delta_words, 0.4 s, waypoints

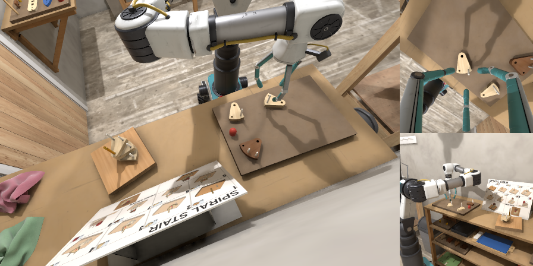R 198 516 400, -1 100 0, -85 -1 -52, 66, tips 0 -40 199, 34 19 199, -34 20 200. Base. Camera 621, -9 90 43, 100 10 0

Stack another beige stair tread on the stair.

R right 15 down 2 away 5 ccw 2 tipright 1 open 1t500500500i500500500m500500500 B500500500
